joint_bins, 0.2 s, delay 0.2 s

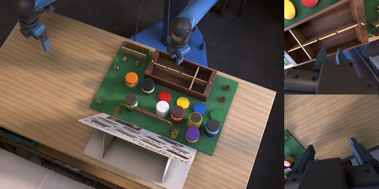R joints 9 31 79 0 -109 2, 602 -302 234, 0 0 -100, -20 -98 0, 94. L joints -6 -14 114 0 -99 -21, 345 188 110, 0 1 -100, -45 -89 -1, 28. Torso joints 815. Base. Camera 1191 489 1614, -38 -21 -90, -48 88 0

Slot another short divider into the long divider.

128 128 128 128 128 128 255 100 139 117 126 127 102 76 128 128 128 128
